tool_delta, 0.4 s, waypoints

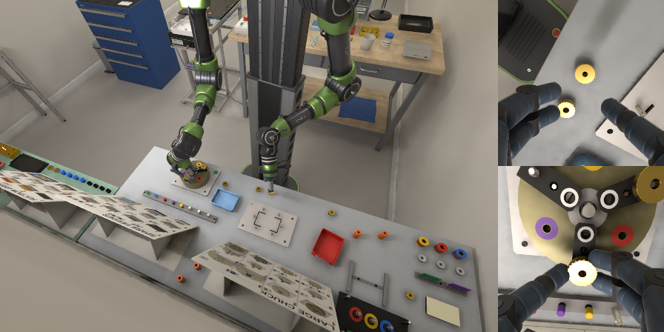R -317 866 571, 0 100 0, 98 0 -20, 16, tips 0 -18 145, 12 15 146, -12 16 146. L 47 880 527, 0 100 0, 9 0 -100, 36, tips 0 27 146, 12 -26 147, -12 -26 147. Base. Camera 1808, -4 81 58, 100 4 0

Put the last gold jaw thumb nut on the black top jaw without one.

R499500500500501562486t500509497i500493498m500492497 L500500500500500500501t500500500i500499500m500500500 B500500500
